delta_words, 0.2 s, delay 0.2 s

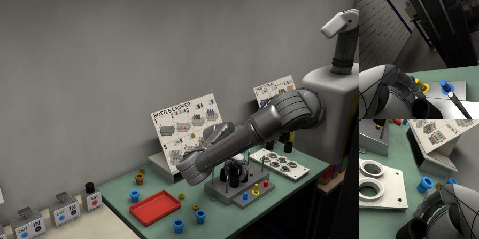R 518 967 1766, 0 100 0, -100 0 -9, 49, tips 13 18 134, 26 83 136, 7 83 136, -11 44 71. L 250 918 1338, 0 100 0, -98 0 17, 37, tips 14 -22 134, 26 -76 136, 7 -75 136, -11 -46 60. Base. Camera 1016, 0 42 91, 100 1 0

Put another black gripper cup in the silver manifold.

R right 0 close 25t501506500i500491500m500491500r500500500 L up 2 cw 1 open 4t499503500i500496500m500497500r500501500 B500500500
